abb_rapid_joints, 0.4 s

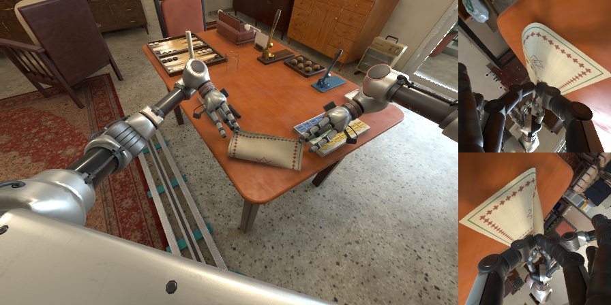R joints 83 34 -89 73 143 -81 -131, 586 -121 86, -44 72 -54, -78 -1 62, 0, tips 0 -6 145, 23 78 145, 0 6 149, -23 78 145. L joints 56 24 -43 57 -76 104 45, 578 117 85, -43 -72 -55, 78 1 -63, 0, tips 0 9 146, 23 -89 140, 0 -7 149, -23 -78 145. Torso joints 532. Base. Head 14 52. Camera 123 19 535, 60 15 -78, 25 -97 0
T_ROB_R: MoveAbsJ [83.4,34.0,-89.1,73.1,143.1,-81.2,-131.4], vmax, fine, tool0;
T_ROB_R: g_MoveTo 0.0;
T_ROB_R: Set_thumb [0.0,-5.9,144.7];
T_ROB_R: Set_index [23.0,78.1,145.4];
T_ROB_R: Set_middle [0.0,6.2,148.5];
T_ROB_R: Set_ring [-23.0,78.1,145.4];
T_ROB_L: MoveAbsJ [55.6,24.1,-43.4,56.6,-75.5,104.1,44.9], vmax, fine, tool0;
T_ROB_L: g_MoveTo 0.0;
T_ROB_L: Set_thumb [0.0,9.5,146.5];
T_ROB_L: Set_index [23.0,-88.8,140.2];
T_ROB_L: Set_middle [0.0,-7.1,148.6];
T_ROB_L: Set_ring [-23.0,-77.7,145.1];
Set_torso [532.1];
Set_base [0.0,0.0,0.0];
Set_head [14.4,51.7];

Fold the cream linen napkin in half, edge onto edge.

T_ROB_R: MoveAbsJ [82.3,31.6,-88.2,68.2,142.3,-83.2,-133.1], vmax, fine, tool0;
T_ROB_R: Set_thumb [0.0,6.9,138.5];
T_ROB_R: Set_index [23.0,78.0,145.4];
T_ROB_R: Set_middle [0.0,-18.3,135.7];
T_ROB_R: Set_ring [-23.0,78.0,145.4];
T_ROB_L: MoveAbsJ [57.7,22.1,-44.6,50.2,-76.4,104.7,41.1], vmax, fine, tool0;
T_ROB_L: Set_thumb [0.0,-8.0,138.5];
T_ROB_L: Set_index [23.0,-88.8,139.4];
T_ROB_L: Set_middle [0.0,18.9,134.6];
T_ROB_L: Set_ring [-23.0,-77.7,145.0];
